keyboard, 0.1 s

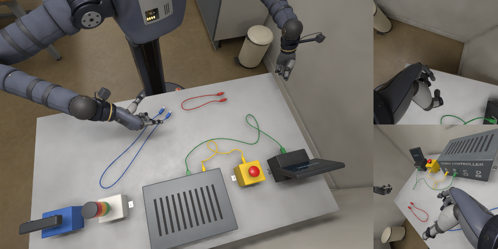R -115 623 315, 58 47 67, 58 34 -74, 71, tips 15 -12 123, 15 104 124, 6 44 74, -10 40 67, -21 39 60. L 473 718 516, -9 61 -79, -50 -71 -49, 14, tips 17 -27 106, 17 -68 108, 6 -44 74, -10 -40 66, -21 -40 59. Base. Camera 826, 2 92 38, 100 -2 0

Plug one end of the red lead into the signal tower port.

R> d7 f2 w8 i2 l1 L> x1
